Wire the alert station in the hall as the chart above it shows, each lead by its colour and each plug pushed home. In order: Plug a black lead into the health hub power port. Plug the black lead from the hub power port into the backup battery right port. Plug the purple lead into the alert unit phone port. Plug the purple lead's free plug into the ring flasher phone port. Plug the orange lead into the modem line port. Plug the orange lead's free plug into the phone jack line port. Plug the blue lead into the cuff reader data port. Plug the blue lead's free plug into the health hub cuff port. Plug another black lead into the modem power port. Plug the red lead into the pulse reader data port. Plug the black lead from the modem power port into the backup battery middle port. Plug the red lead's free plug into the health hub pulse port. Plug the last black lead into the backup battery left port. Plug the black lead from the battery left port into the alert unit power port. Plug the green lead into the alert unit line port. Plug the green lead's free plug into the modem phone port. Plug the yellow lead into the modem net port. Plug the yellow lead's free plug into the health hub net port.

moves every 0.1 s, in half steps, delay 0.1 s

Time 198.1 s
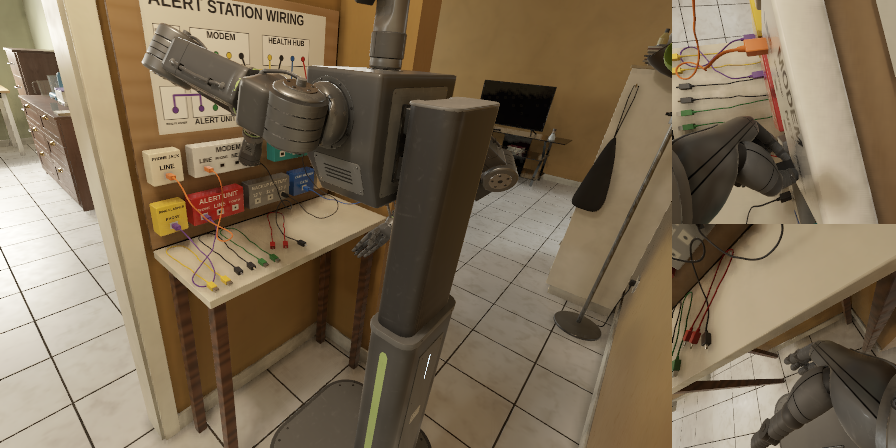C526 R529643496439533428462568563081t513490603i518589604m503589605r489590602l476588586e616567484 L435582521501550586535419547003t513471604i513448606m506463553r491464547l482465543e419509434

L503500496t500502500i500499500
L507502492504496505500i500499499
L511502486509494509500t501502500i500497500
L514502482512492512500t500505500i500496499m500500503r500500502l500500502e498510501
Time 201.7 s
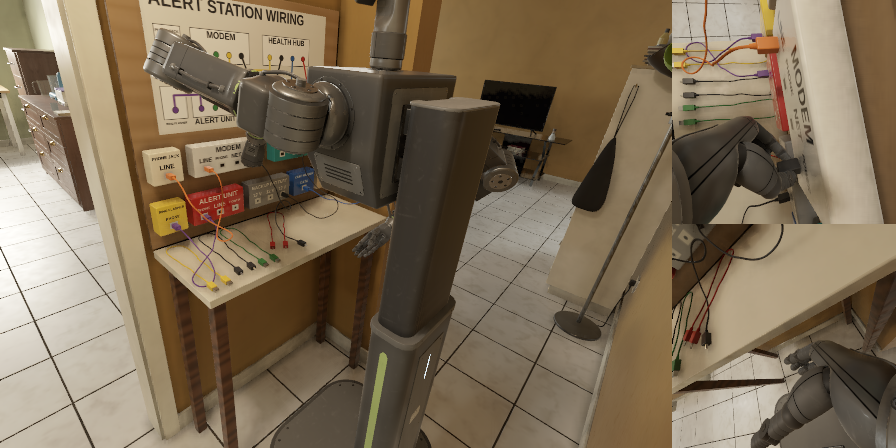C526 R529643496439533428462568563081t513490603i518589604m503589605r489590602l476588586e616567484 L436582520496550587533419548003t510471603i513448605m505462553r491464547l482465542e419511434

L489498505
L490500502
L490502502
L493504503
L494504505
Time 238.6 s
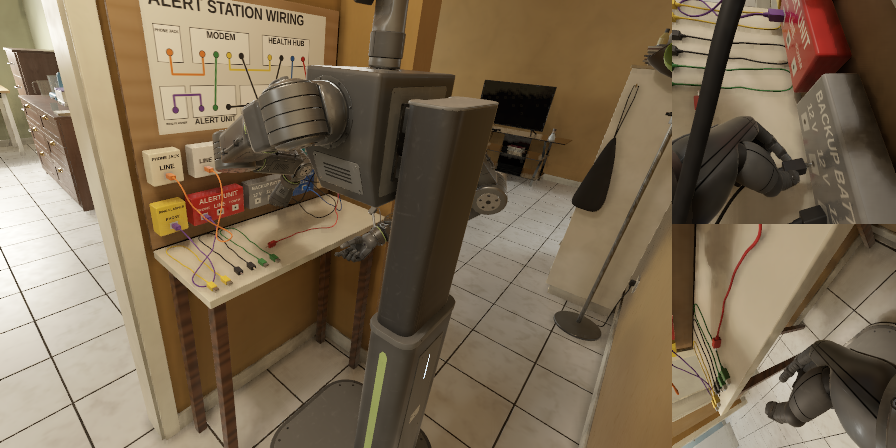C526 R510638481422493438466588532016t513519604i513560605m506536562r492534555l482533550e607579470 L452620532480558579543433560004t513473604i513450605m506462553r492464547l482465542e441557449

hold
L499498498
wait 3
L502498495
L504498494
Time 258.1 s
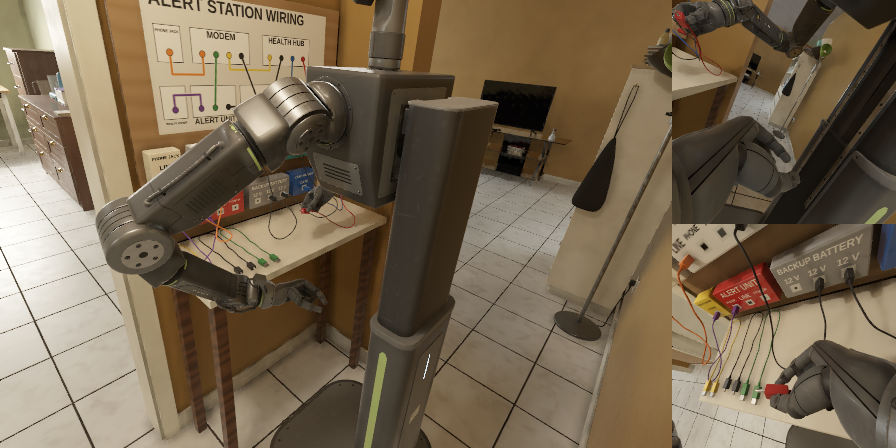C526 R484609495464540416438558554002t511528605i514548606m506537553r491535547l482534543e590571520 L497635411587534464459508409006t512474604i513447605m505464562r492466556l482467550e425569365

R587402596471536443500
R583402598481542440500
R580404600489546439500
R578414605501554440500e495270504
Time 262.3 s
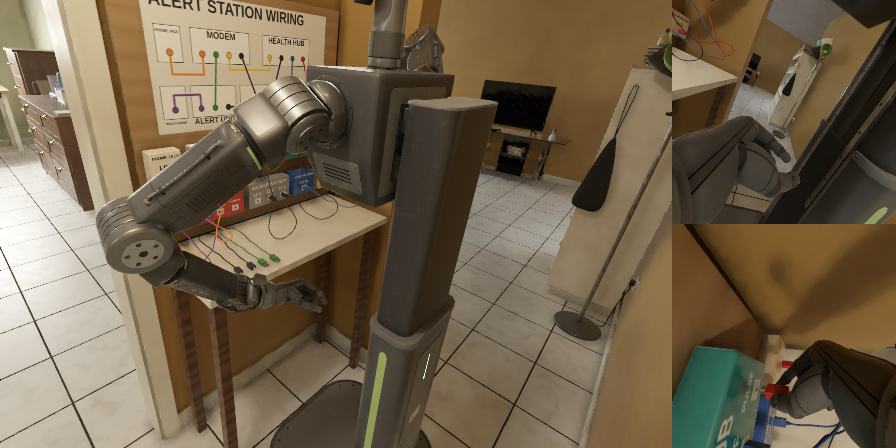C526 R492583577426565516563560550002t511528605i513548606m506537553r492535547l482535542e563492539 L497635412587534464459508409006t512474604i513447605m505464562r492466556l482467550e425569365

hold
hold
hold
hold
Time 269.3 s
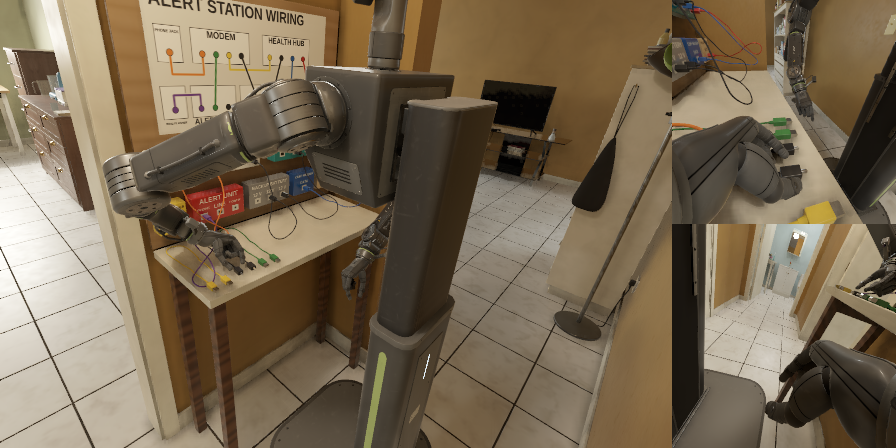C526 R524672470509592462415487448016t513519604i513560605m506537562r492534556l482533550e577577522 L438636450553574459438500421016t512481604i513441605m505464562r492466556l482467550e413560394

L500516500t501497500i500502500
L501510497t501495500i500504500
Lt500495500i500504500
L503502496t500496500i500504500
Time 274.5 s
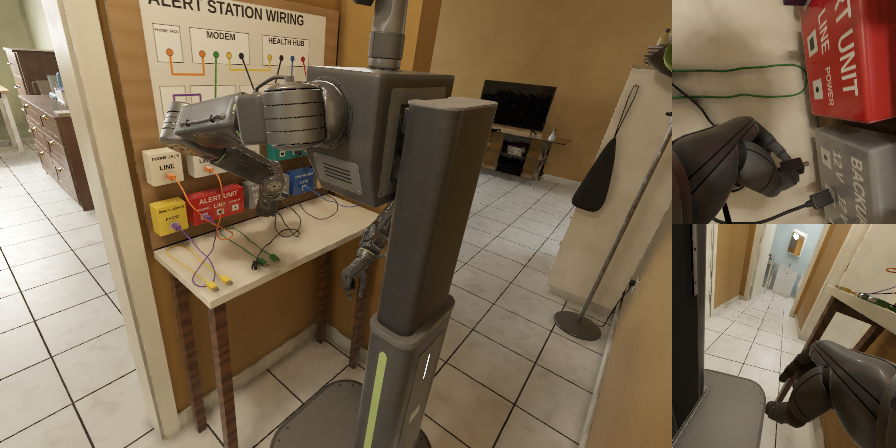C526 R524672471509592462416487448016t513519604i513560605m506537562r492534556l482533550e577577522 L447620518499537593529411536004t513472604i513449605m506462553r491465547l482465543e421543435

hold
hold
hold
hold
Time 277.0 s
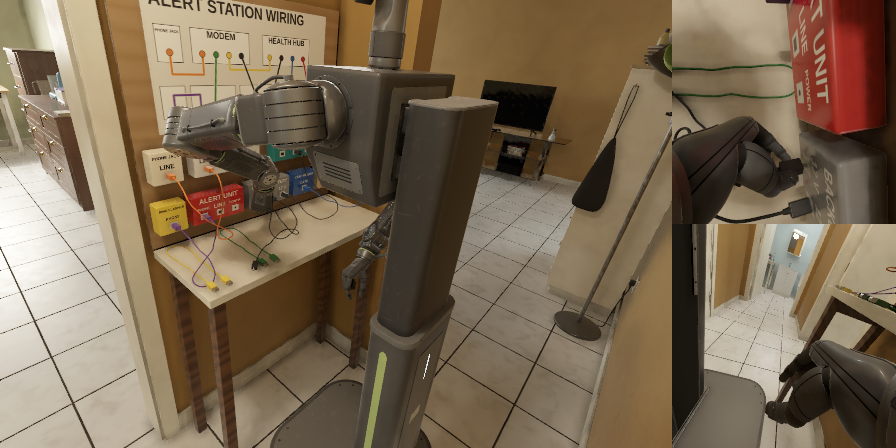C526 R524672470509592462415487448016t513519604i513560605m506537562r492534556l482533550e577577522 L441620523497540592523411540004t512472604i513449605m506462553r491465547l482465543e421545435

L495498504497498499500t503481493i503519492r500499499
L493496508496494497500
L492496511496492495500t504480493i504520492
L490496511496492495500
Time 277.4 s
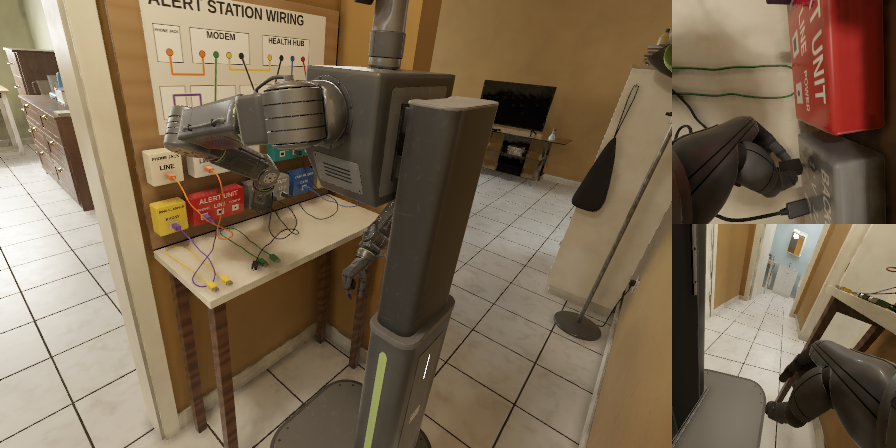C526 R524672470509592462415487448016t513519604i513560605m506537562r492534556l482533550e577577522 L441620523496542591521412542004t511472604i513449605m506462553r491464547l482465543e422545436

L490496511
L491498509499496498500
L494500505499498498500
Lt507483493
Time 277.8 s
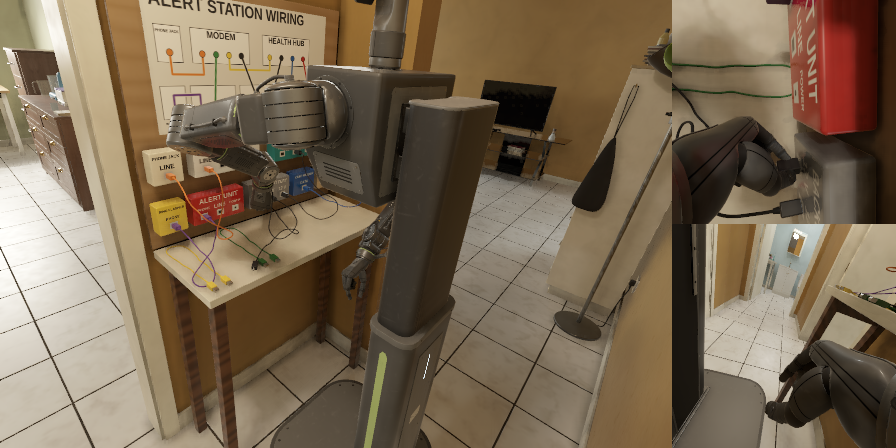C526 R524672470509592462415487448016t513519604i513560605m506537562r492534556l482533550e577577522 L440620525494543590518412544002t510470603i513449605m506462552r491464547l482465543e423544437

hold
hold
L498498501t504491497i502511496
L502498499t500499500i500501500
Lt500501500i500499500
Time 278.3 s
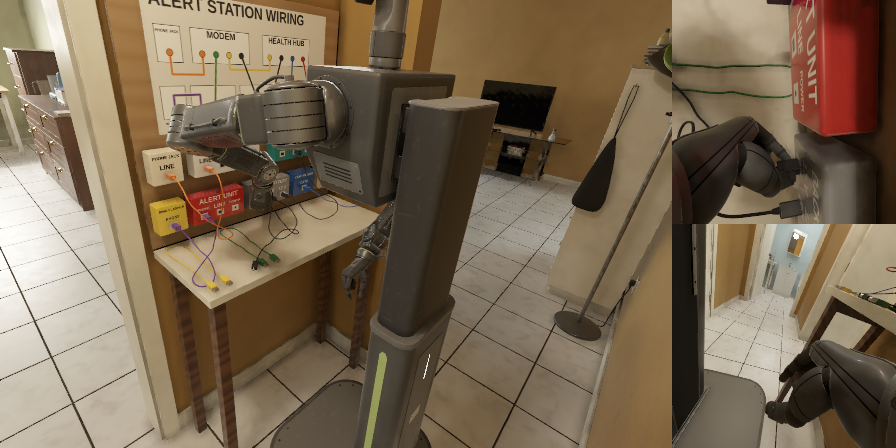C526 R524672470509592462415487448016t513519604i513560605m506537562r492534556l482533550e577577522 L439620524494544590517412544003t509471603i513447606m506462552r491464547l482465543e423544437

L503500496t500502500
L502498495i500499499
L502496490t501502500i500499499
L503492483t502507501i500494500m500501504r500501503l500500502
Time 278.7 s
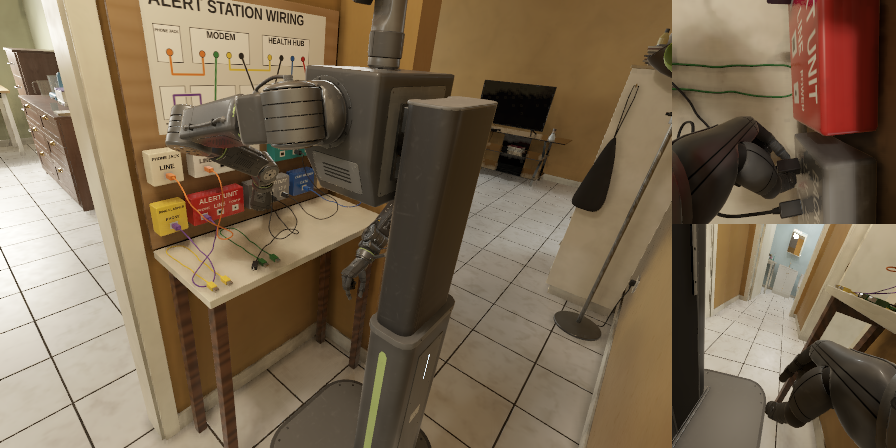C526 R524672471509592462415487448016t513519604i513560605m506537562r492534556l482533550e577577522 L440620524494544590517412544006t509473603i513445605m506462552r491464547l482465543e422544437

L503488474t502507501i500494500m500500505l500501503
L504484467t502506501i500496500m500500506r500502506l500502505
L504482461i500499500m500500505r500500504
L503478450t501502500m499500504r500500503l500500502
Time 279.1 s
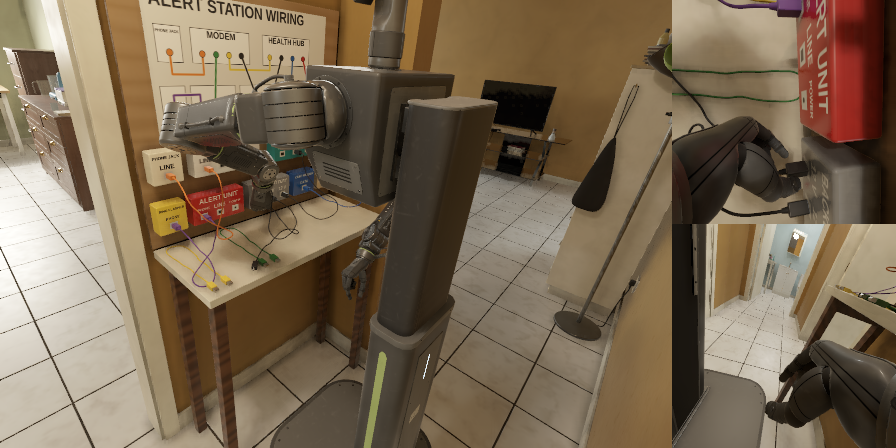C526 R524672470509592462415487448016t513519604i513560605m506537562r492534556l482533550e577577522 L440617520494544590517412544016t511480605i513440605m506463558r491466551l482467547e420543435

L507476439i500501500m499500503r500500502l501500501
L524470429497498499500l501500501
L544466420494498496500
L571464411487500486500r500500501l500500501
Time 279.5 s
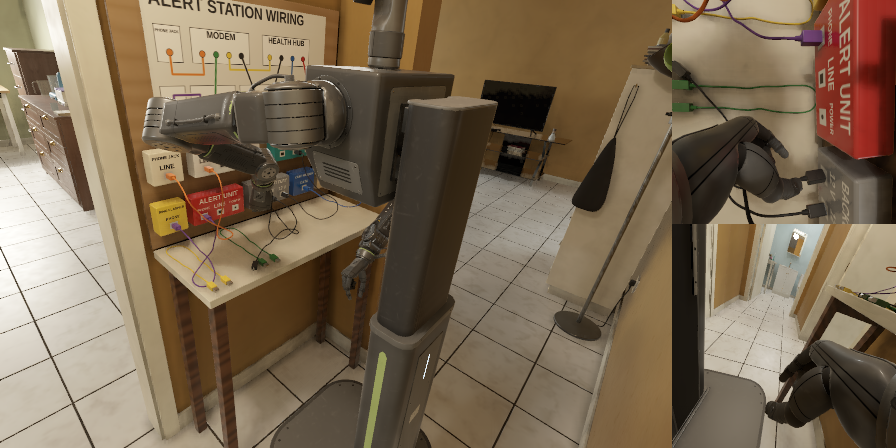C526 R524672470509592462415487448016t513519604i513560605m506537562r492534556l482533550e577577522 L443613509493544589517412545017t512481604i513440605m505463562r492466554l482467549e415540428

L591470402482502471500l500500501
L600480393475500456500
L601492386471496443500r500501501
L597500386469490433500
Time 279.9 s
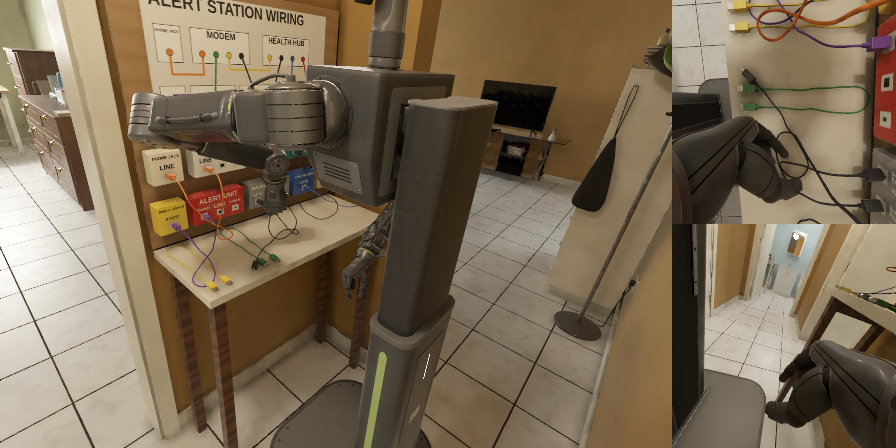C526 R524672470509592462415487448016t513519604i513560605m506537562r492534556l482533550e577577522 L460609491503555584500416555017t512481604i513440605m505463562r492466555l482467550e412537422

L592504386468484427500
L591514387464480424500
R496496497498500501500 L585524389463476425500
R478478490495500504500 L568540400462466429500
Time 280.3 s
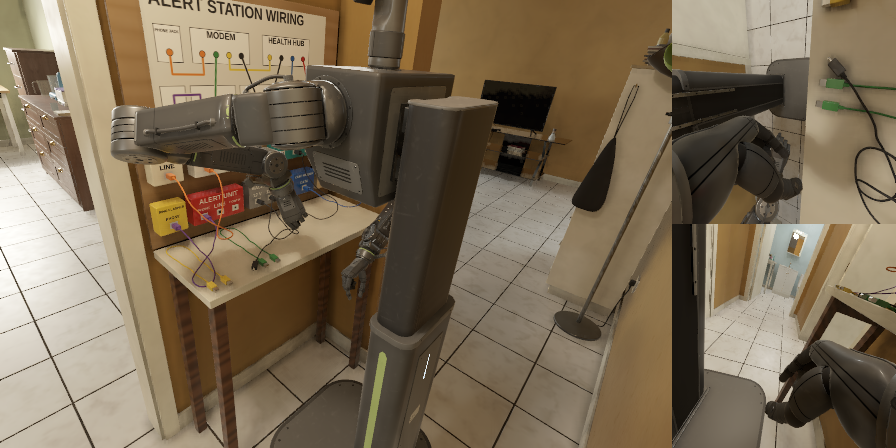C526 R524672470509592462415487448016t513519604i513560605m506537562r492534556l482533550e577577522 L477610470522565573460438568017t512481604i513440605m505463562r492467556l482467550e409542410

R455458484492502506500 L545552413463456436500
R431434475487502510500 L515566429467446443500
R418418470484504512500 L490578441468438451500
R409406465482504513500 L479586441468432460500e520540407
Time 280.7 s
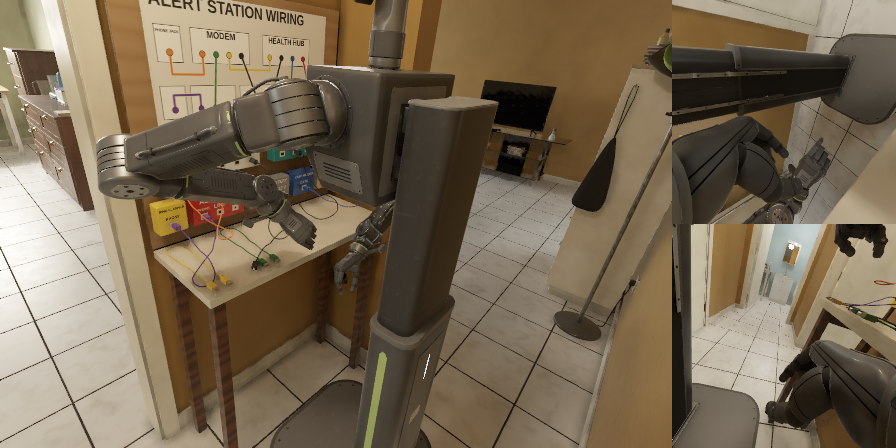C526 R515664467505590457416480450016t513519604i513560605m506537562r492534556l482533550e575576524 L484621456529570566423476560017t512481604i513440605m505463562r492467556l482467550e410552394

R405402467480504514500 L479592437467428467500e525536413
R398404480482506513500 L488596426465428472500e531536419
R393406493483510510500 L497600418461430474500e536538426
R394406495482516504500 L504598410456434477500
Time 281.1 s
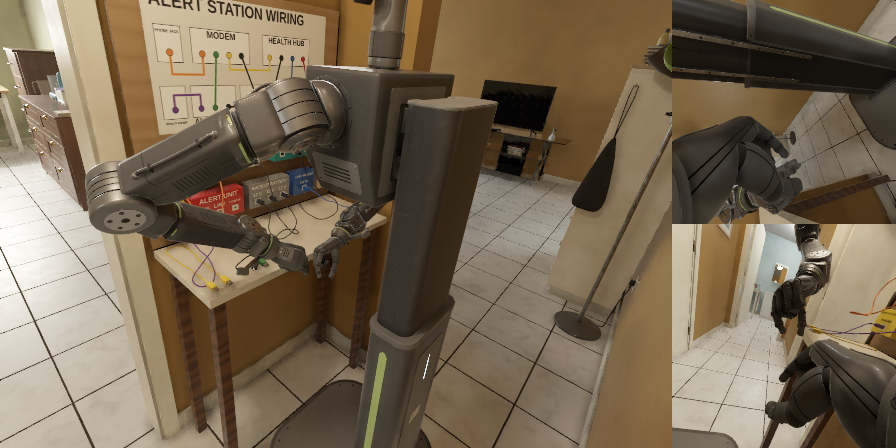C526 R497646462496585447416468456016t513519604i513560605m506537562r492534556l482533550e568574529 L481638444516578560402504521017t512481604i513440605m505463562r492467556l482467550e415560378

R402400484478520499500 L509592407450440479500
R419394465470522492500 L513578414451450481500
R435390446465520487500 L515560429454458482500
R439390436466516483500 L502538453461466483500
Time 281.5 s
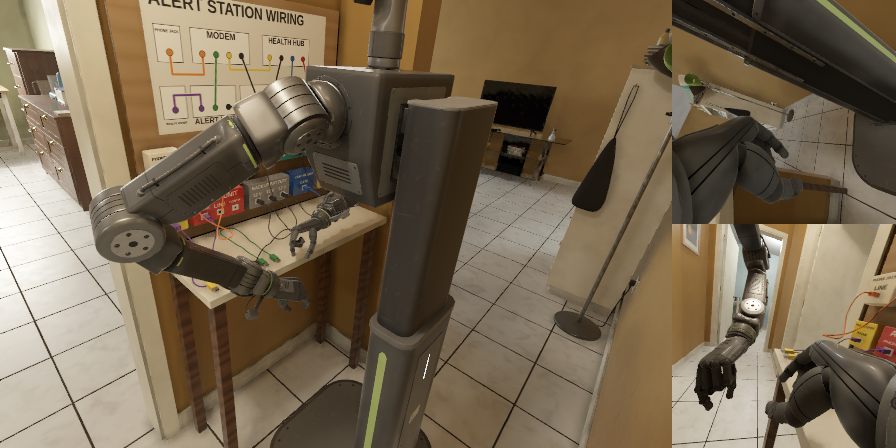C526 R480628458491576435411465471016t513519604i513560605m506537562r492534556l482533550e556570533 L482655427510592539403519482017t512481604i513440605m505463562r492467556l482467550e422566368

R434406440470514479500 L486520475472472487500
R429466476486516469500 L485506492483484492500
R427532514499518461500 L492502497
R434568542511520462500
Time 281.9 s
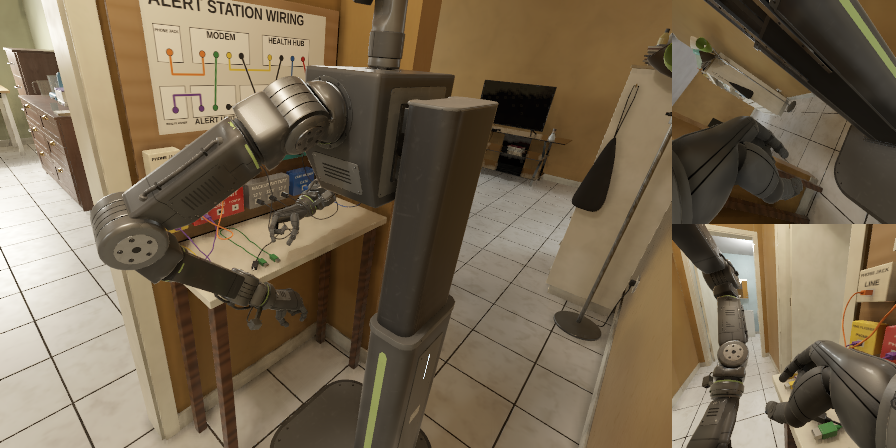C526 R467615449496567426404477485016t513519604i513560605m506537562r492534556l482533550e539563536 L481658422513596525409522464017t512481604i513440605m505463562r492467556l482467550e424567365

R445570552514518469500 L502498499500500500500
R457556549514514478500
R466542540512512483500
R479522525
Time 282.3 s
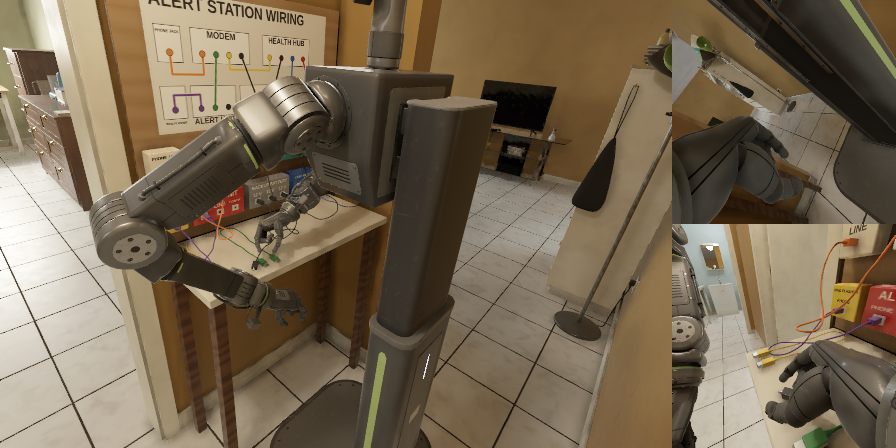C526 R457627458501572431400497495016t513519604i513560605m506537562r492534556l482533550e524557535 L481658422513596524409522463017t512481604i513440605m505463562r492467556l482467550e423567365

R491508513505504496500 L503500501
hold
hold
hold
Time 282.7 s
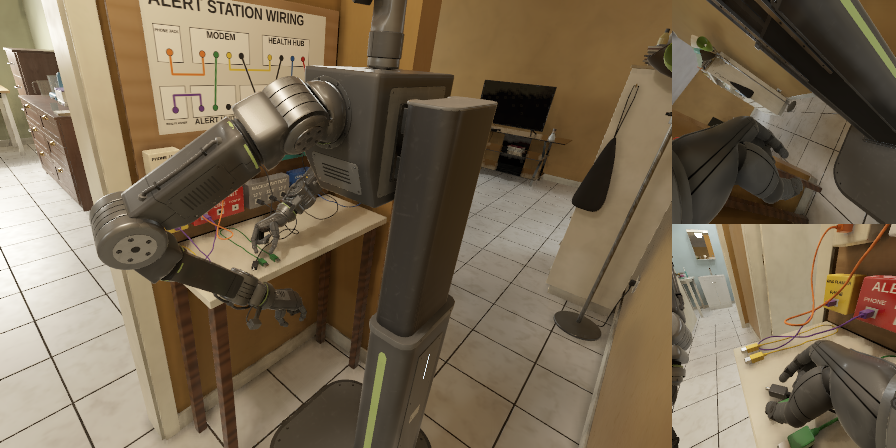C526 R455630460502574432400500497016t513519604i513560605m506537562r492534556l482533550e520555534 L481659422513596525409522464017t512481604i513440605m505463562r492467556l482467550e423567365

hold
hold
R504500498
L504500503
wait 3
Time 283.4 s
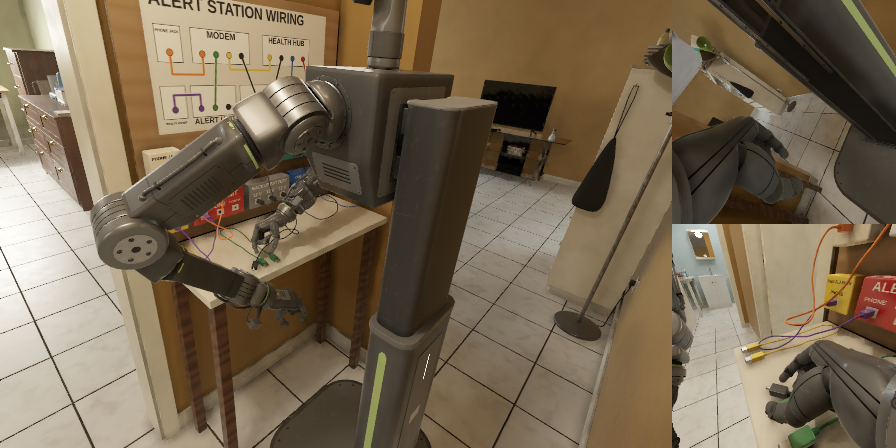C526 R455630460502574433400500497016t513519604i513560605m506537562r492534556l482533550e520555534 L481659423513596525409522464017t512481604i513440605m505463562r492467556l482467550e423567365

R492510493504514500500
R481520487506528499500
R474526481508538498500e483534473
R474526481509538500500e482536471
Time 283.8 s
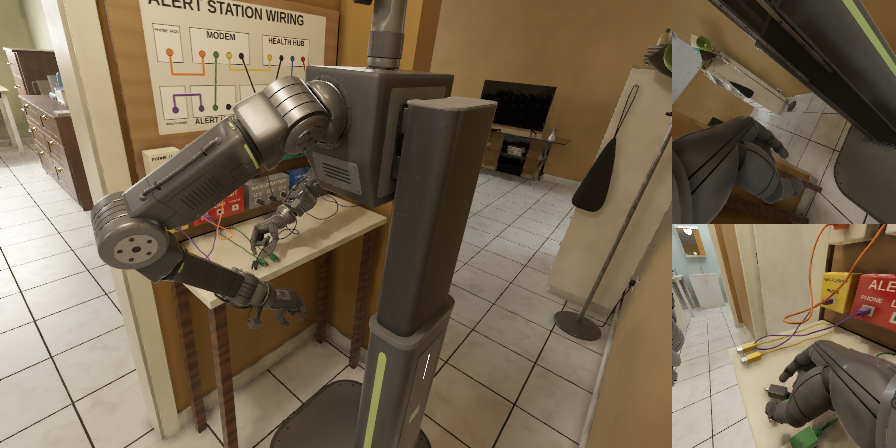C526 R453631459497575434400500505016t513519604i513560605m506537562r492534556l482533550e519557533 L481659423513596525409522464017t512481604i513440605m505463562r492467556l482467550e423567365

R483528488506528499500e491532476
R495528498e500528482
R501522502e504520489
R503516501t500502500i500497500e504514494
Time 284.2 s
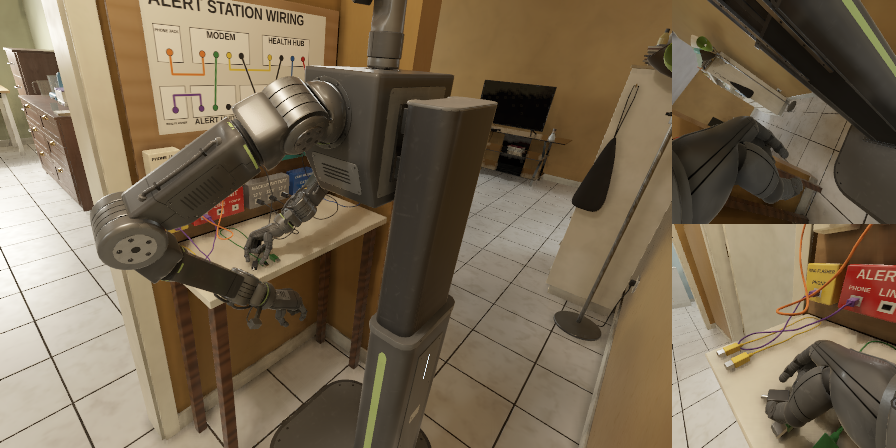C526 R449637457486578438403501522016t513519604i513560605m506537562r492534556l482533550e517563528 L481659422513596525409522464017t512481604i513440605m505463562r492467556l482467550e423567365

R502508499501500502500t500504500i500495500e500508496
R502504499
R501502497t500504500i500495500
Rt499503500i500495500
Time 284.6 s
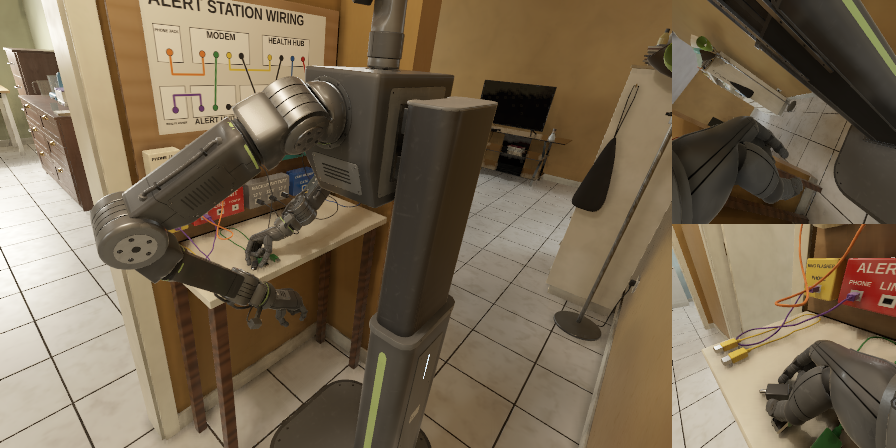C526 R449639457486578439403500523011t513522604i513556605m506537562r492534556l482533550e518565527 L481659423513596525409522464017t512481604i513440605m505463562r492467556l482467550e423567365

R501500497t499503500i500495500
Rt499503500i500494500
R504498498t499500500i500498499
R504494498t500507498i501491497r500500499
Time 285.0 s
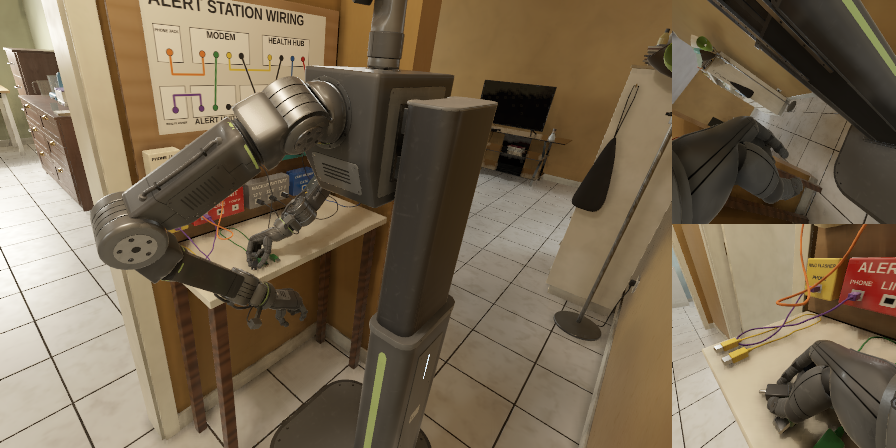C526 R449639457486578439403500523007t513524604i513551606m506537562r492534556l482533550e518565527 L481659423513596525409522464017t512481604i513440605m505463562r492467556l482467550e423567365

R502484499t501515496i502485495m500500497r500500497l501500498
R502474499t502516496i503485495 L502498499
R503462501t501510498i502491497
R503458501m500500497r500500498l500500498
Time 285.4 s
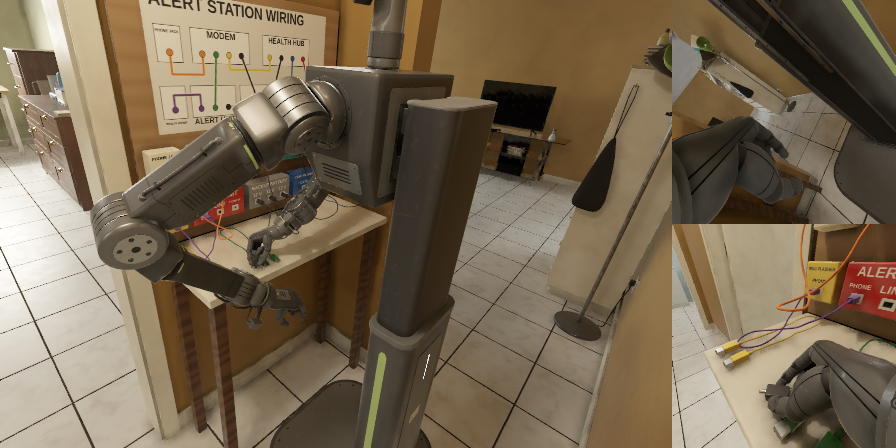C526 R449637457486578439403500523005t513525604i513549606m506537560r492534553l482533548e517563528 L481659423513596525409522464017t512481604i513440605m505463562r492467556l482467550e423567365

R503468501r500500498
Rm500500497r500500498l500500498
hold
Rm500500497r500500498l501501498
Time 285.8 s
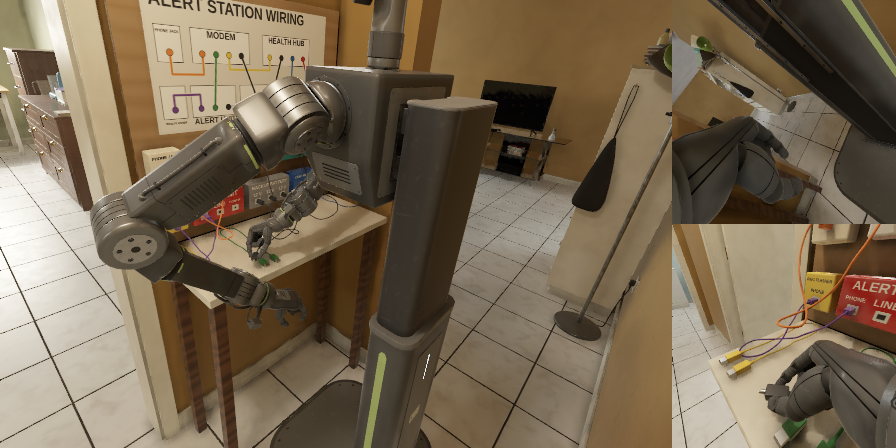C526 R449631457486578439403500523005t512525605i514549605m506537557r492534551l482533546e517559530 L481658422513596525409522464017t512481604i513440605m505463562r492467556l482467550e423567365

hold
R503496501499498503500t501512496i501489496r500500498l500501498
R500476500501484511500t501514496i501487495m500501499r500501498
R497454499500466520500i502486495
R497432499505448529500l500501499
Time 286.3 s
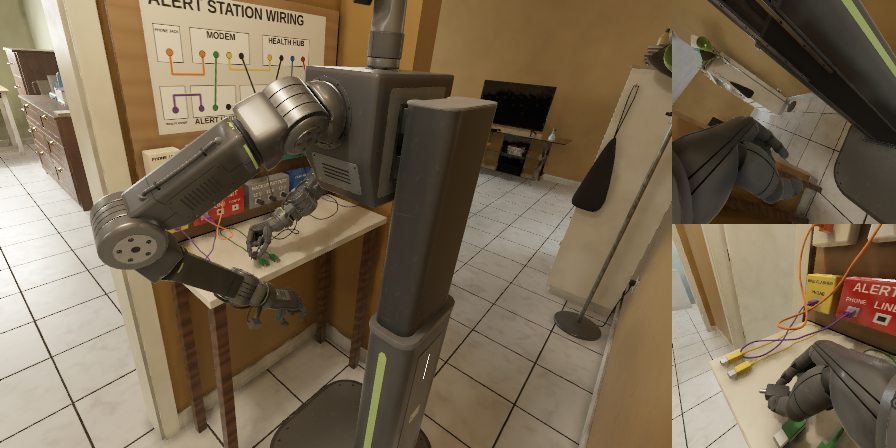C526 R449630457486577438402498520005t512525605i513549605m506537554r492534548l482534544e517559530 L481659422513596525409522464017t512481604i513440605m505463562r492467556l482467550e423567365

R502422499506436532500t502517494i503483493r499501499
R507420501510428535500t502520493i503481492
R513424505513424533500t503523491i504478490
R524434513518420529500t503525490i505476488r500501500e496452515
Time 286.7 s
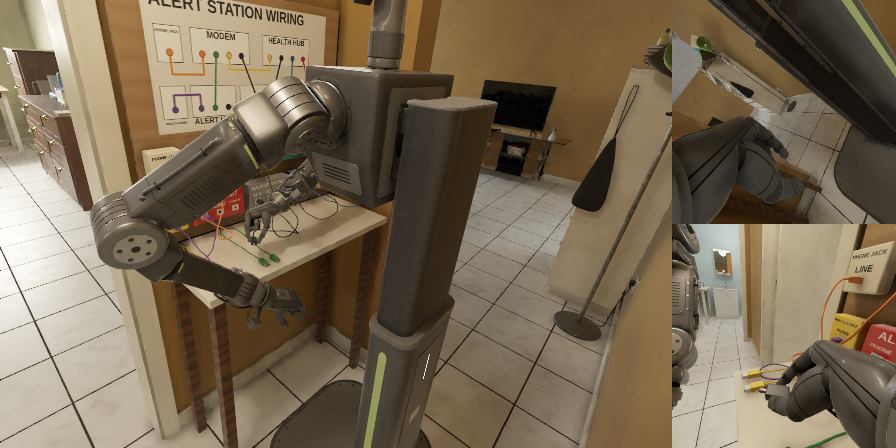C526 R449617457494578437404479483005t512526604i513549605m506538553r491535547l482535543e519552535 L481658422513596525409522464017t512481604i513440605m505463562r492467556l482467550e423567365

R530442521522420523500t503527488i505473486e490448511
R533450529528420518500t503528487i506472485
R535454532531420514500
R538464535533420509500
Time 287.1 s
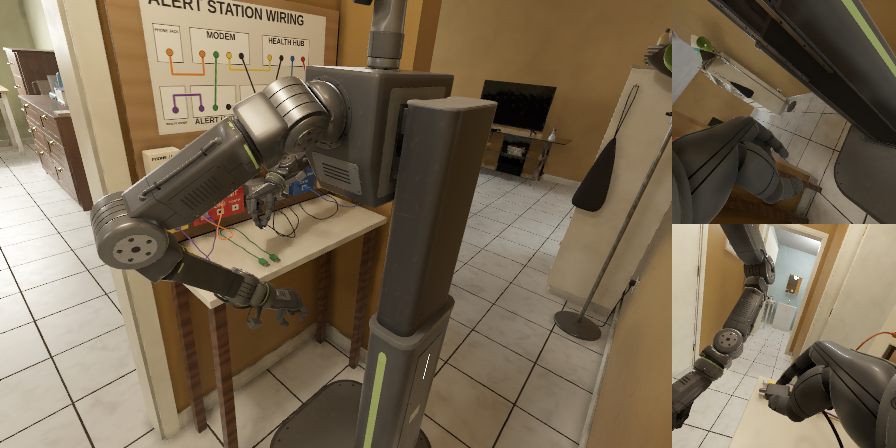C526 R454607460509586449428470437004t512526604i514549605m506538553r492536547l482535543e517542537 L481659422513596525409522464017t512481604i513440605m505463562r492467556l482467550e423567365

R539474537537420503500
R541484536539420497500
R541492536540422497500
R539500530540422497500
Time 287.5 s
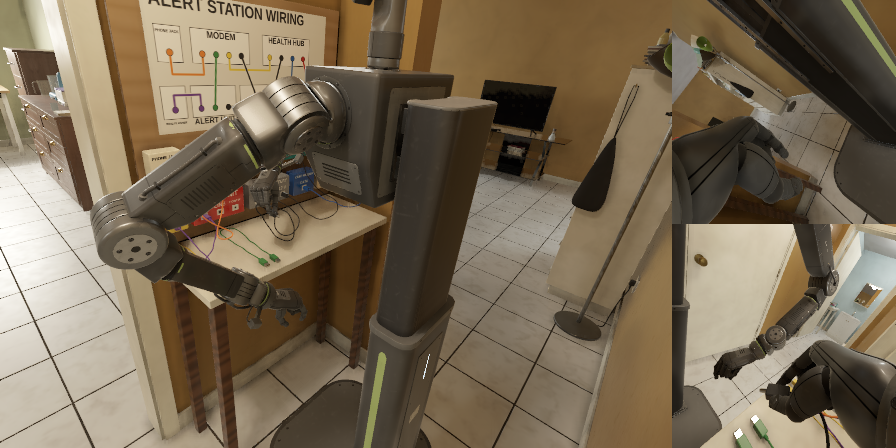C526 R461602468524595478470485406004t512527604i513549605m506538553r492536547l482535543e510529535 L481658422513596525409522464017t512481604i513440605m505463562r492467556l482467550e423567365

R534504526542422500500e448470460
R526504519539420504500e449482458
R520506515537420509500e454480458
R512506512531420514500e454468453
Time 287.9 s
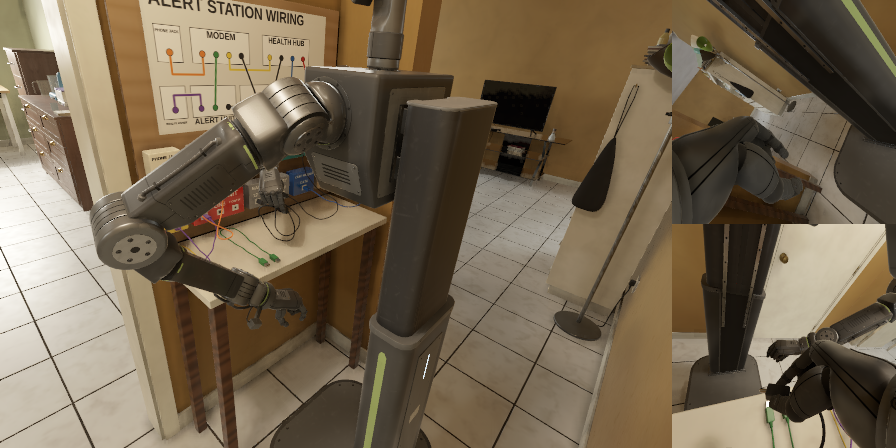C526 R467602474525596514518510402004t512527604i513549605m506538553r492536547l482535543e501523528 L481659422513596525409522464017t512481604i513440605m505463562r492467556l482467550e423567365

R505506511526418519500e459468455
R497506512523418520500
R492504515519418522500
R488502517516418524500
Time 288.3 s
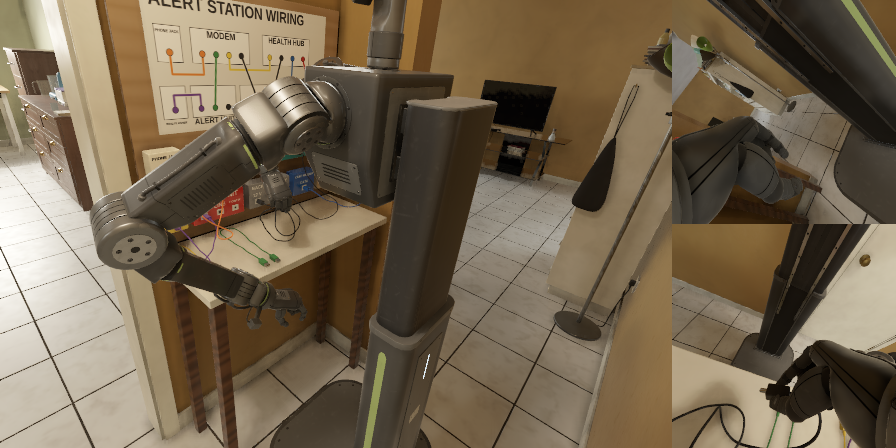C526 R467604477500593538561530426004t511527604i513549605m506538553r492536547l482535543e494517521 L481658422513596525409522464017t512481604i513440605m505463562r492467556l482467550e423567365

R486500518511418524500
R482500513507418523500
R479502512505416520500e503492501
R477506513507416519500t504525490i505474487m500500499e506506508
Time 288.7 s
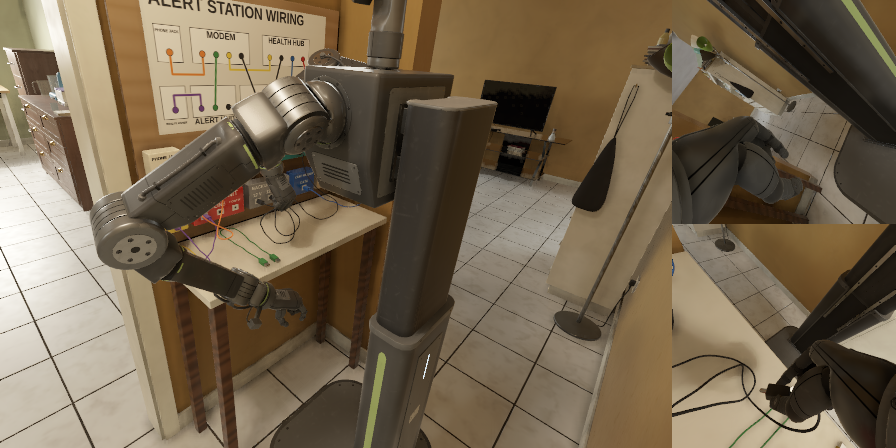C526 R463604480467587536583545468004t511527604i513549605m506538553r492536547l482535543e492513517 L481659422513596525409522464017t512481604i513440605m505463562r492467556l482467550e423567365

R475514518510416517500t504522491i504477488e508510512
R469526523516418519500t505525490i505474487e507526514
R457534531520422519500t505527488i505472484e508542518
R438540551526436523500e504552514
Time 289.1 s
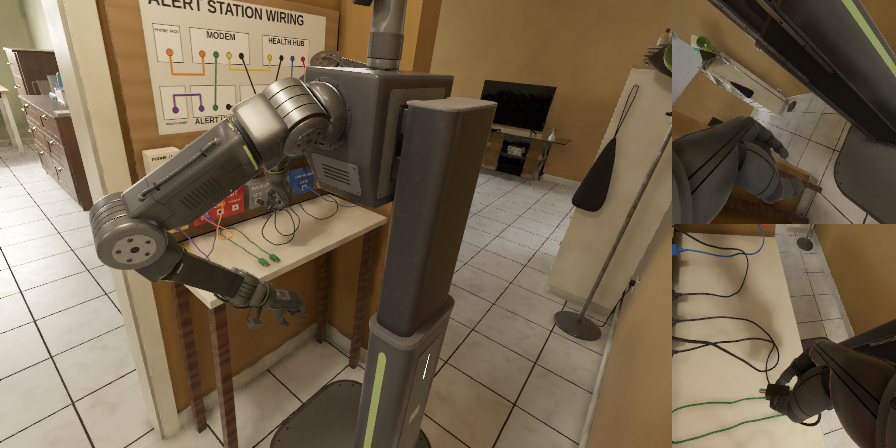C526 R456607483443581516582555516004t511527604i514549605m506538552r492536547l482535543e493515519 L481659422513596525409522464017t512481604i513440605m505463562r492467556l482467550e423567365

R419542573530452526500e510562517 Le500498504
R417540583528470522500t506528488e516568519
R426538579522484518500e517570517
R442536565513494514500e517566512
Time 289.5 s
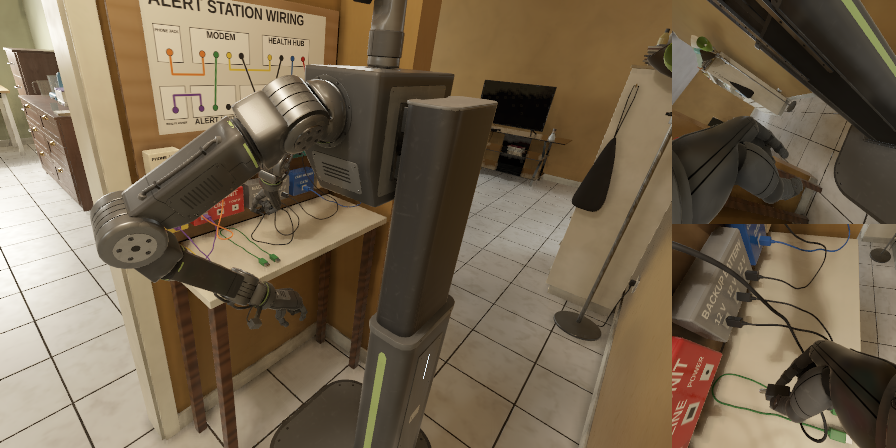C526 R442614493429570506563559551004t511526604i514548605m506538552r492536547l482535543e495525522 L481659422513596525409522464017t512481604i513440605m505463562r492467556l482467550e423567366

R457534549e514558507
R479522530e511538506
R493510514
Rt505525490i504476488
